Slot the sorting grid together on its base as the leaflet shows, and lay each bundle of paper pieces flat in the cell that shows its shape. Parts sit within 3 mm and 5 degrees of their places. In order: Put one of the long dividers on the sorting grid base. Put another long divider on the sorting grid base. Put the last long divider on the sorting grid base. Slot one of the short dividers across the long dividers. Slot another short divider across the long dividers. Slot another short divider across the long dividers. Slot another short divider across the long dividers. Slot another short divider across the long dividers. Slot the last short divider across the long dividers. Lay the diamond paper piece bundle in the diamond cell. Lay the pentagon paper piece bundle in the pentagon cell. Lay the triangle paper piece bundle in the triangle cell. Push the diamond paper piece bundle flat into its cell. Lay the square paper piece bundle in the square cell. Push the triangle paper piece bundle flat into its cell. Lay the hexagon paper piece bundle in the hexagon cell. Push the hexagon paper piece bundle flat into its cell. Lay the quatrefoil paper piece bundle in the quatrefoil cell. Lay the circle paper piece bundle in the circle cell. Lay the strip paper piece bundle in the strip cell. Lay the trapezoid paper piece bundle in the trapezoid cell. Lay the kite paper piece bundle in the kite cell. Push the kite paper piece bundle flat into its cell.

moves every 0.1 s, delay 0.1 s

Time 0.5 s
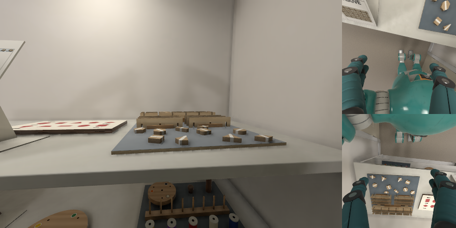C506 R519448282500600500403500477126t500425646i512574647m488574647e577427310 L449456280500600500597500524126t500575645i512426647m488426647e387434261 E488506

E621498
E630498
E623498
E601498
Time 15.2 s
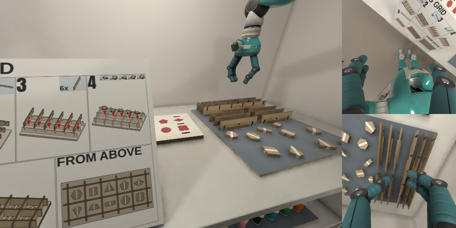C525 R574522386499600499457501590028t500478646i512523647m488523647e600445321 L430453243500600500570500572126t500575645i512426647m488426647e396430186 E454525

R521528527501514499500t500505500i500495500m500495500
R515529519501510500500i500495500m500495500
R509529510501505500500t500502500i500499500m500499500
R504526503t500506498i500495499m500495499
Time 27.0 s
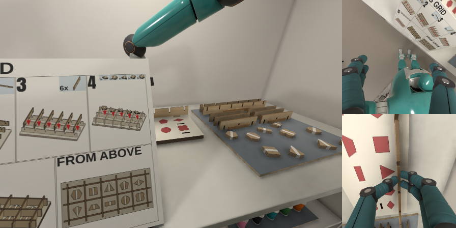C525 R471550371505599509479492597000t500491644i512508646m488508646e532461340 L430452243500600500570500572126t500575645i512426647m488426647e396430186 E454525

R500499501
R500499501
hold
R500500501
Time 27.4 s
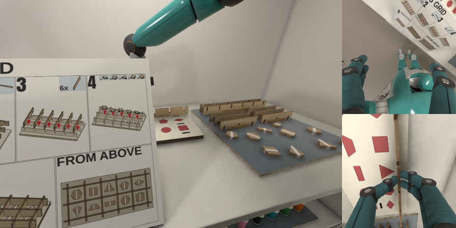C525 R471549372505599509479492597000t500491644i512508646m488508646e532461340 L430452243500600500570500572126t500575645i512426647m488426647e396430186 E454525

R500500501
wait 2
R500501500
R500502500
R500503500
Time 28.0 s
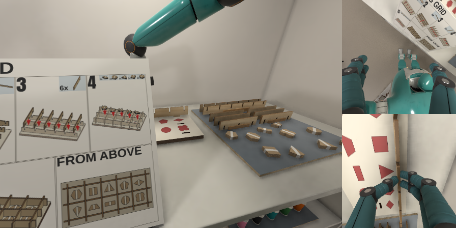C525 R471549372505599509478492597000t500491644i512508646m488508646e532461340 L430452243500600500570500572126t500575645i512426647m488426647e396430186 E454525

R499503500
R500503500
R500502500
R500502500
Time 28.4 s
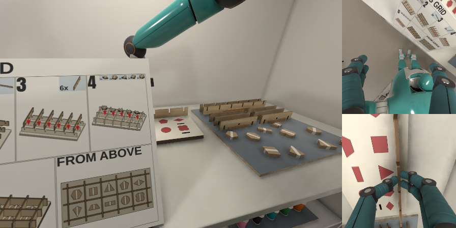C525 R471551372505599509478492597000t500491644i512508646m488508646e531462340 L430452243500600500570500572126t500575645i512426647m488426647e396430186 E454525

R500503500
R500504501
hold
hold
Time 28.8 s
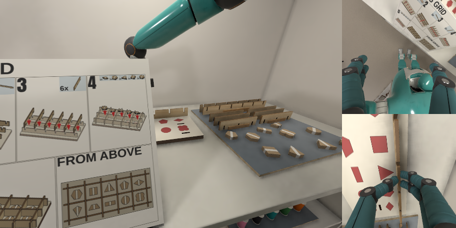C525 R471551372505599509479492597000t500491644i512508646m488508646e531462340 L430453243500600500570500572126t500575645i512426647m488426647e396430186 E454525

hold
R500505499
R500505498
R501504498
R501504498
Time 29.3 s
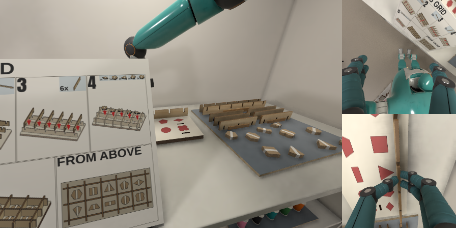C525 R471551372505599509479492597000t500491644i512508646m488508646e531462340 L430453243500600500570500572126t500575645i512426647m488426647e396430186 E454525

hold
Rt500520489i500481491
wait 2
R500502498
R500501498
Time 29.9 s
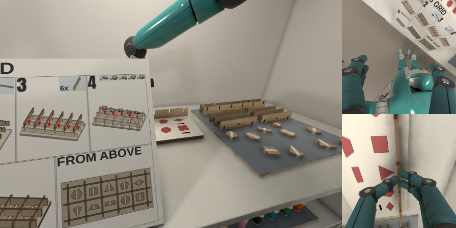C525 R471551372505599510479492597000t500491644i512508646m488508646e531462340 L430453243500600500570500572126t500575645i512426647m488426647e396430186 E454525

R500500499
R500499499
R500498500
R500498500
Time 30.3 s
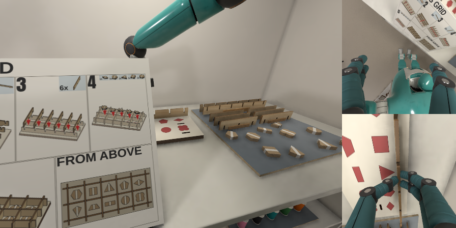C525 R472551371505599509478492597000t500491644i512508646m488508646e532462340 L430452243500600500570500572126t500575645i512426647m488426647e396430186 E454525

hold
hold
hold
R500501500
R500502500
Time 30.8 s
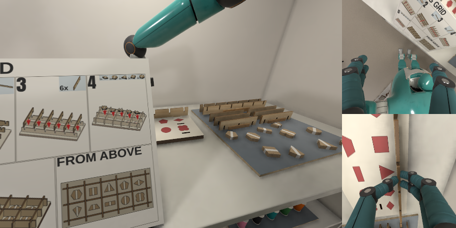C525 R471550371505599509478492597000t500491644i512508646m488508646e532462340 L430452243500600500570500572126t500575645i512426647m488426647e396430186 E454525

R500503499
R500504499
R500505499
R500506499
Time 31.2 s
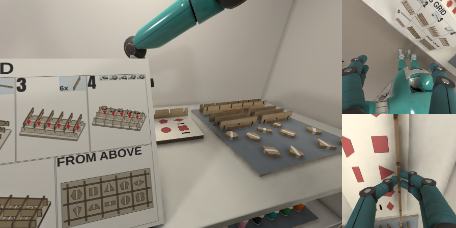C525 R471551371505599509479492597000t500491644i512508646m488508646e532462340 L430452243500600500570500572126t500575645i512426647m488426647e396430186 E454525

R500507499
R500508499
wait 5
R501505499
R500503499
R500501500
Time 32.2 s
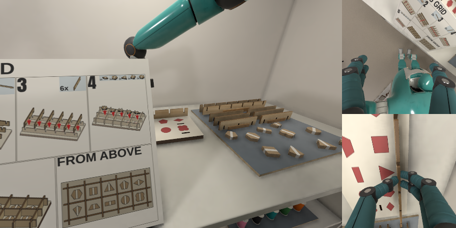C525 R471551371504599510479492597000t500491644i512508646m488508646e531462340 L430453243500600500570500572126t500575645i512426647m488426647e396430186 E454525

R500500500
R500499500
R500498500
hold
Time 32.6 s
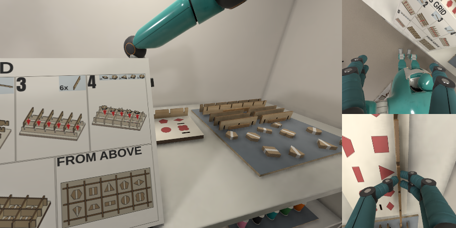C525 R472551371505599509478492597000t500491644i512508646m488508646e532462340 L430452243500600500570500572126t500575645i512426647m488426647e396430186 E454525

hold
hold
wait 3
R500501499i500480490
hold
